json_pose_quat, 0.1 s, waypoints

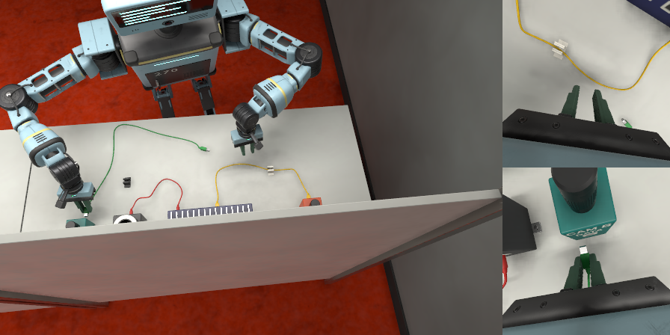R 529 -474 50, 36 -7 -93, -21 -98 -1, 14. L 496 170 96, 17 0 -99, -1 -100 0, 26. Base. Camera 1070 -32 1341, -37 14 -92, 30 95 3
{"right": {"position": [0.529, -0.474, 0.050], "rotation": [0.015, 0.977, -0.104, 0.184], "gripper": 0.014}, "left": {"position": [0.496, 0.170, 0.096], "rotation": [0.000, 0.997, -0.003, 0.084], "gripper": 0.026}, "base": [0.000, 0.000, 0.000]}

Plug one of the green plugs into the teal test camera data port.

{"right": {"position": [0.533, -0.488, 0.047], "rotation": [0.016, 0.977, -0.104, 0.184], "gripper": 0.000}, "left": {"position": [0.497, 0.170, 0.097], "rotation": [0.006, 0.997, -0.003, 0.082]}, "base": [0.000, 0.001, 0.000]}
